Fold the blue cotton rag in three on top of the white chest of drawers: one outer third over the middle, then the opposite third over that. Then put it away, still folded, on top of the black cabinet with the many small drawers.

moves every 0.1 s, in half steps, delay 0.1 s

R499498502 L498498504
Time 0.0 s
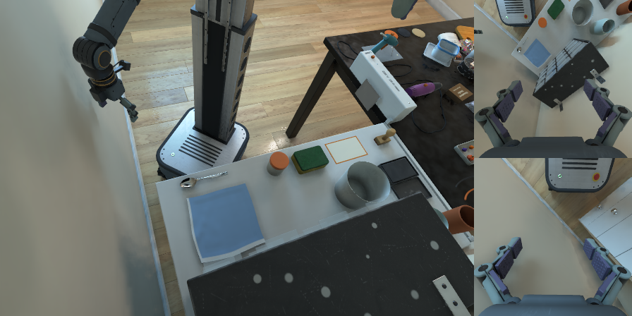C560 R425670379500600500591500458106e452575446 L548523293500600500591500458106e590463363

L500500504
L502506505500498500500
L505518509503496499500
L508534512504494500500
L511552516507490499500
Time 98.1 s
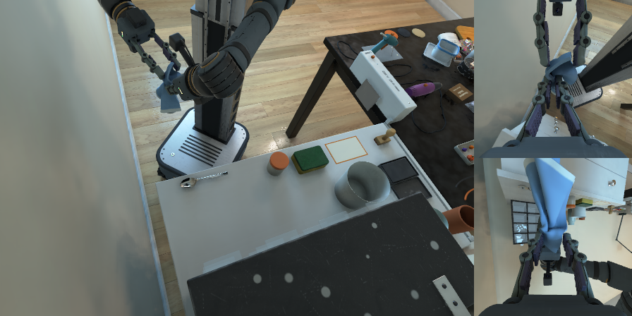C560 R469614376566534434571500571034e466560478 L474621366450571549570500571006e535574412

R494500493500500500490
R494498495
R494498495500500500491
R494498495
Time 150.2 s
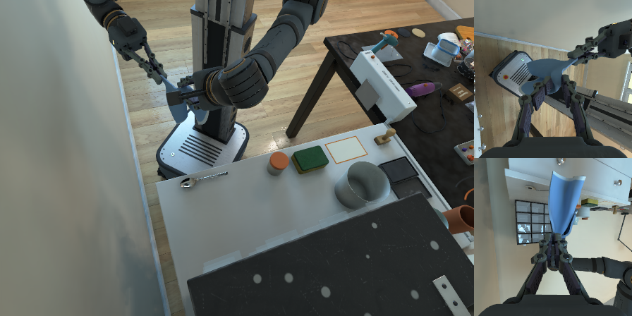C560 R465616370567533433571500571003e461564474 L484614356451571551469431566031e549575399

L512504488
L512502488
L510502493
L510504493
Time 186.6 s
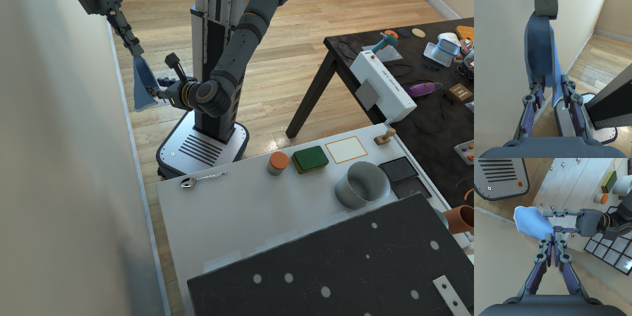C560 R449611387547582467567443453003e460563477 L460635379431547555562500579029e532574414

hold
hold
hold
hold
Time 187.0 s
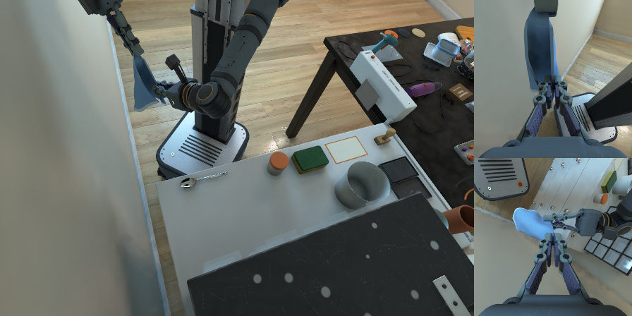C560 R449611387547582467567443453003e460563477 L461636379431547555562500579004e533574414

hold
hold
hold
hold
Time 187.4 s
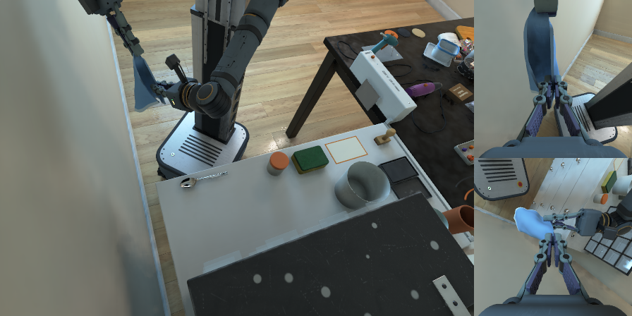C560 R449611387547582467567443453003e460563477 L461636379431547555562500579004e533574414

hold
hold
hold
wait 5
R502500501501504498500 L505498498498498499500
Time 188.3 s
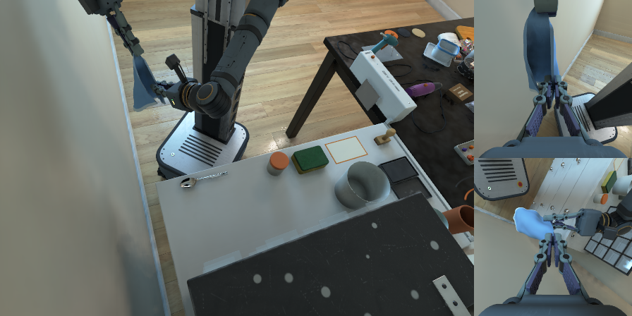C560 R449611387547582467567443453003e460563477 L461636379431547555562500579004e533574414

R505502498501508494500 L509498495497498497500
R508502497502512490500 L512498492495500496500
R510502498505514489500 L512498492494500495500
R511500496506516487500 L513498490494500493500
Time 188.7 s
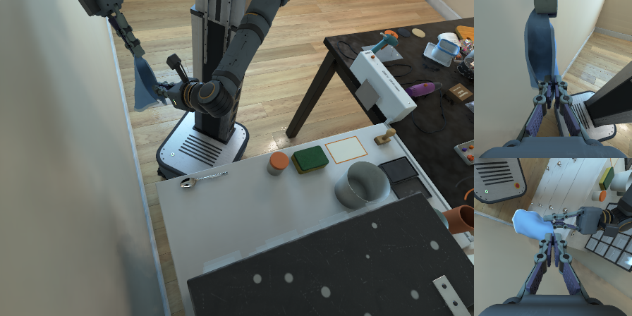C560 R450612386549580466562440449003e460563477 L462636378431549553561500579004e533574414

R509500495506518487500 L516498489494500493500
R510502493505518485500 L516496488493500492500
R511504496505518485500 L518496488493500492500
R511504494507518484500 L518496488493500490500
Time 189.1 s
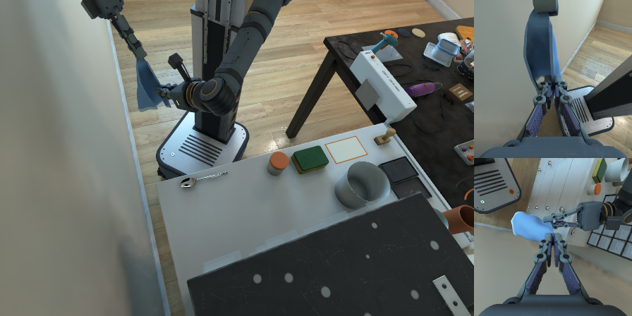C560 R452612385552577463551438441003e459563478 L465635376434555551561501579004e535574415

R513504495507520484500 L518496488493500490500
R514502493508520482500 L519496487493500490500
R513504495509522480500 L519496487493500490500
R513504495509522480500 L519496487492500490500
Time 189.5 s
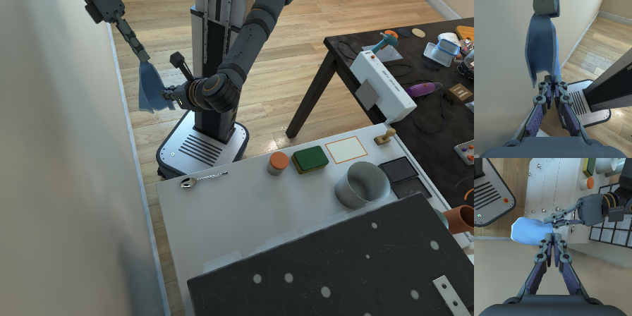C560 R454613384555573461536436432003e459563478 L468635373437561549561500579004e536574415

R511504494509522480500 L519496487492500490500
R514504493509520480500 L519496487492500490500
R514504493510520478500 L519496487492500490500
R515504491511522476500 L519496487492500490500
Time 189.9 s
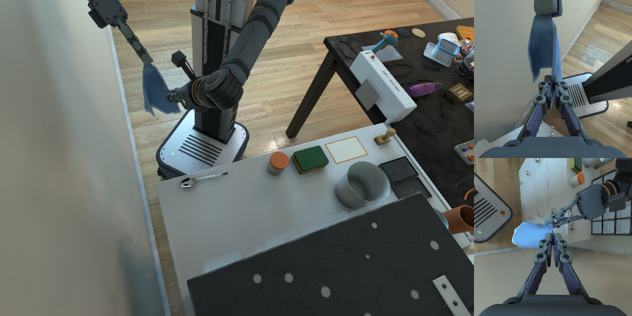C560 R456614382559569457519437425003e458563478 L472634371441567545561500579004e538574416

R515506491512522477500 L519496487492500490500
R515506491512522477500 L522498486490502487500
R515506491512520477500 L522498486490502487500
R515506491512520477500 L522496486490500489500
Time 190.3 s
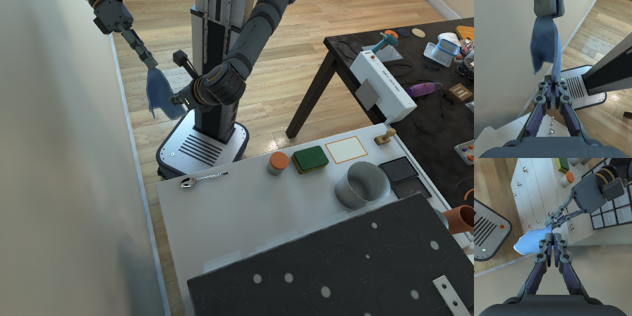C560 R459615381562563454499442419003e459563478 L475634368446573542562500579004e539573416

R514506493512520477500 L520496485492500490500
R514506493512520477500 L520496485492500490500
R514508493512520477500 L520496485492500488500
R512508492514518478500 L519496487490500489500
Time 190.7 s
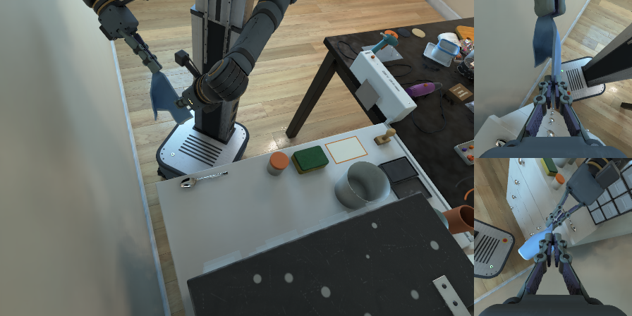C560 R461617379565558451481450415003e459563477 L479633365452579537562500579004e539573416

R512506492514518478500 L517496486490500489500
R512506492514516478500 L516496488492500490500
R514506493514516478500 L516496488492500490500
R511508494514516478500 L516496488492500490500
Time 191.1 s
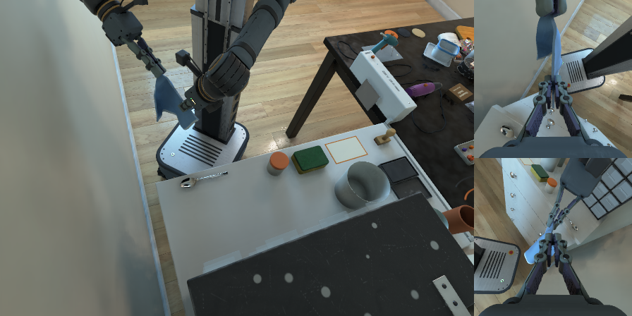C560 R463618377568553449465462414003e460564476 L482633362457584533561501579004e539573417

R511506494514516478500 L516498489492500490500
R510506493513514480500 L516498489492500490500
R510506493513514480500 L515498491493500490500
R510508493513514482500 L513498490493500490500
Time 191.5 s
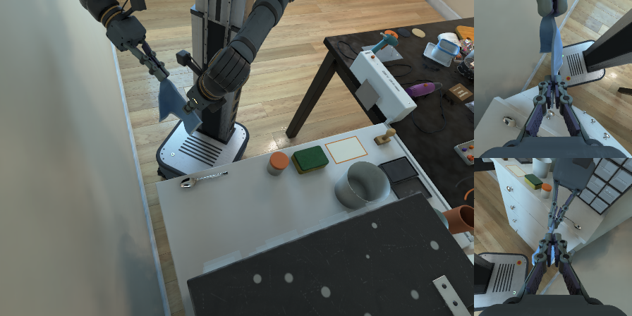C560 R465619376570548447453475415003e460564474 L485633360463588528561501579004e539573418

R510508493513512482500 L512496492493500490500
R510506493512512483500 L510496493493500490500
R506506496511510485500 L511496496493500490500
R505506498511510485500 L509498495494500493500
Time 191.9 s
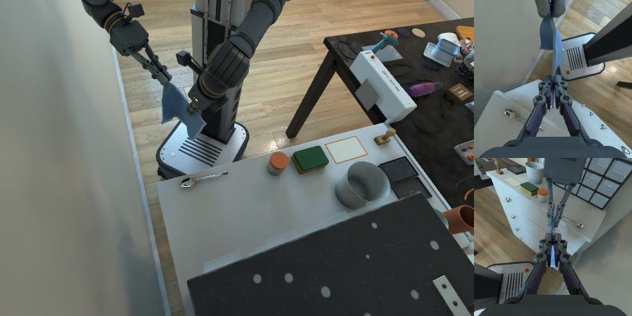C560 R467621374571545445444487418003e461565473 L487632358468591525561500579004e538573419

R505506498510508487500 L509498495494500493500
R505504498509508489500 L506498496494500493500
R503504497509506491500 L506498496
R501502498505504494500 L503500499497500497500
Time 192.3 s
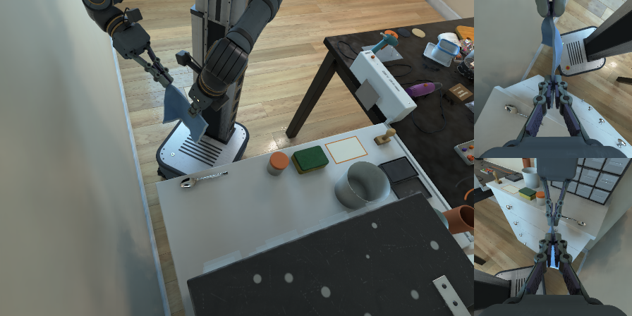C560 R468622374571543444439497420003e461565472 L489632358472593521561500579004e536572420

R500500500
hold
hold
hold
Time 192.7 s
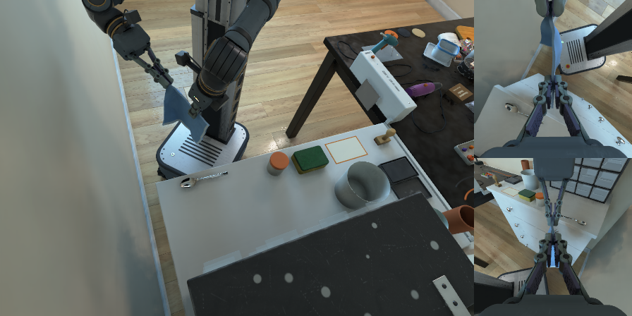C560 R468623373571542444439500421003e460566472 L489632357473594521561500579004e535572420

hold
hold
hold
hold
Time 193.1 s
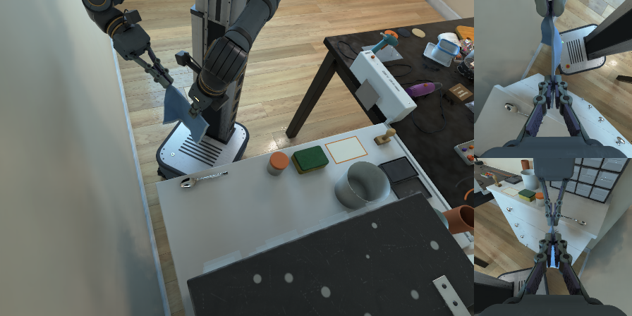C560 R468623373571542444439500421003e461566472 L489632357473594521561500579004e535572420

hold
hold
hold
hold
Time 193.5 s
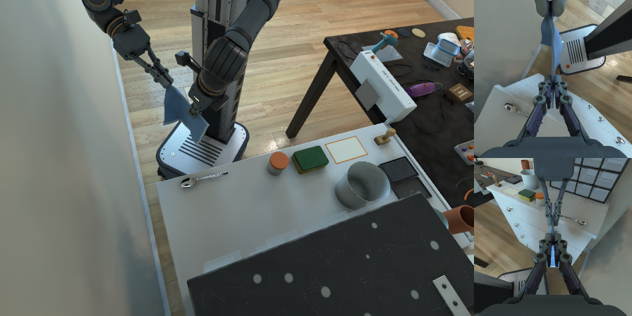C560 R468623373571542444439500421003e461566472 L489632357473594521561500579004e535572420

hold
R500498500500500500515
hold
hold
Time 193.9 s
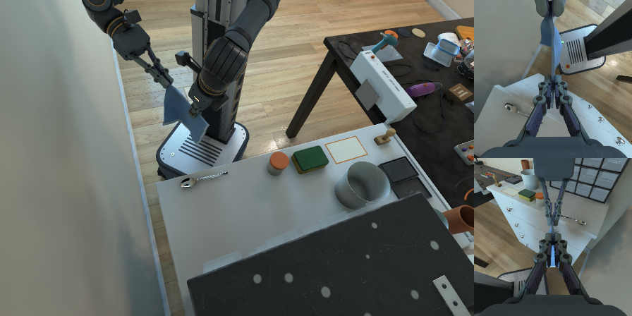C560 R468622373571542444439500421004e461566472 L489632357473594521561500579004e535572420

R501500503
R501500503500500500510
R500498504 L505490498498502499500
R498496505 L511478494495504496500
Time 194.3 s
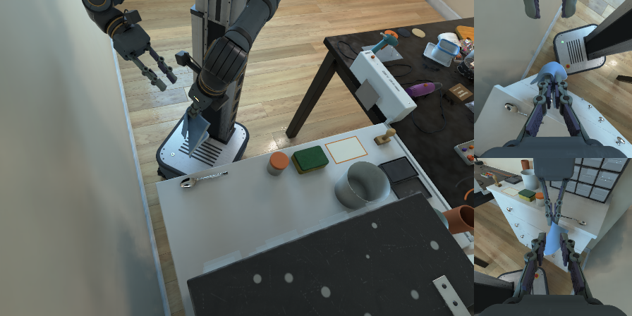C560 R468623373571542444439500421030e461566472 L489632357473594521561500579004e535572420

R497496507 L520466489494506493500
R496496509 L523460488493508490500
R496496509 L526456485492508490500
R494494508 L526454485490508489500
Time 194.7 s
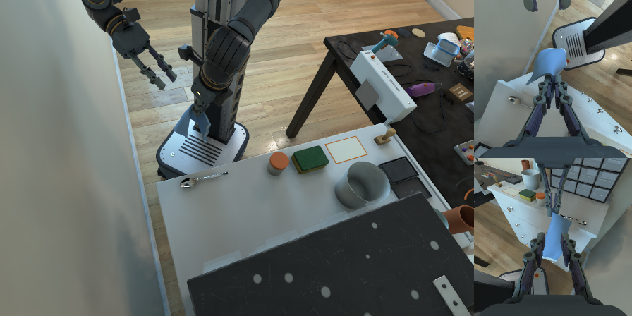C560 R467622375571542444439500421029e460565473 L492626355477596518565501576004e535572420

R494494508 L527454484490510489500
R493494510 L530454483490510487500
R492496512 L531456479490512487500
R492496512 L533458475489512486500
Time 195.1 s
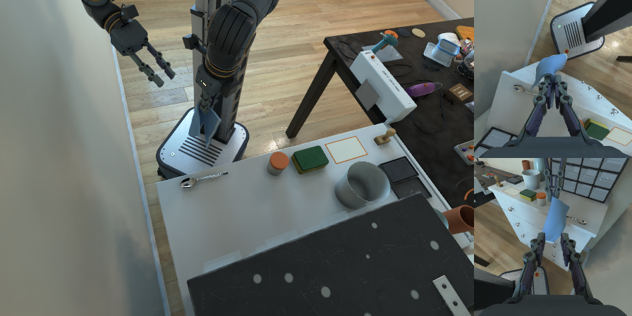C560 R466621376571542444439500421029e459565475 L497618352485598513569501573004e534572420

R491494511 L534460469487514485500
R492494512 L534458463483516484500
R492494512 L532458453483518484500
R492494512 L529462445481520485500
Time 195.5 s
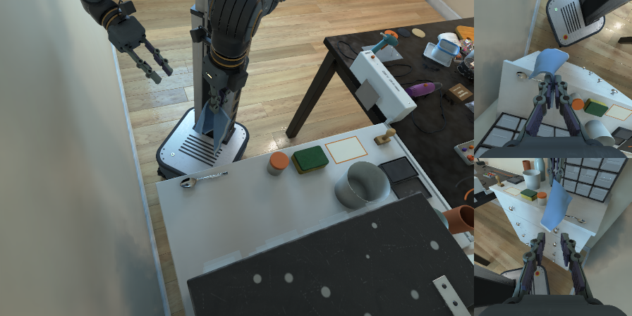C560 R465620378571542444439500421029e456564477 L503611346495600505575501566004e534573418

R492494512 L524468441482520486500
R492494512 L515476441485518489500
R492494512 L507480440489516491500
R492494512 L497484437492514494500
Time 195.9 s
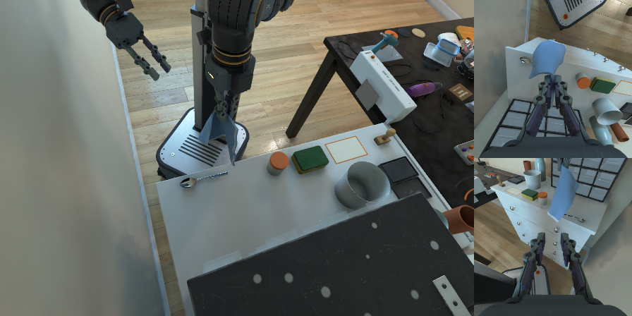C560 R463620380571542444439500421029e454564479 L507605336503600495582500557004e534575411

R492494514 L491486432494514495500
R492494514 L486488428493514497500
R492494514 L485490425493514497500
R492494514 L483492425493514497500
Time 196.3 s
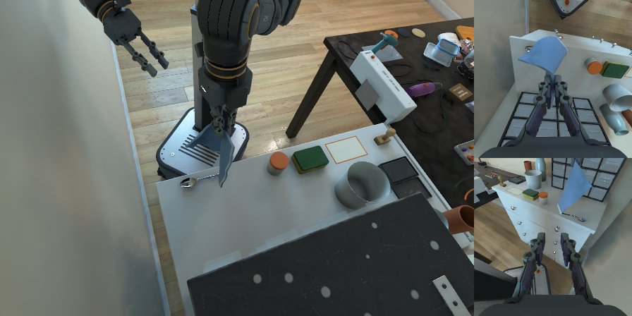C560 R461619382571542444439500421029e451563482 L505603323505599491587500549004e534576399

R492492512 L481494426495514498500
R491492511 L482496428495514498500
R491494509 L485498432494512499500
R492494512 L486498434496508500500
